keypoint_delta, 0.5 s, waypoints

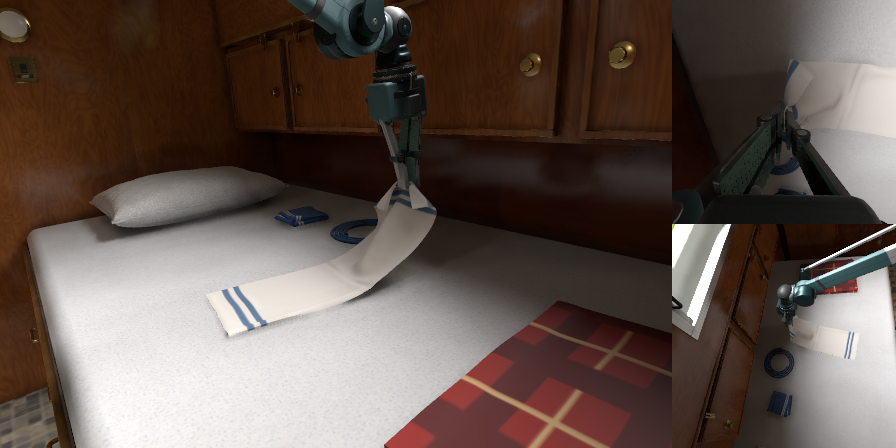R 143 181 929, 10 99 8, -84 12 -52, 3. Camera 1015, -2 29 96, 100 7 0

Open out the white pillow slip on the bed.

R546602526515495509507499506
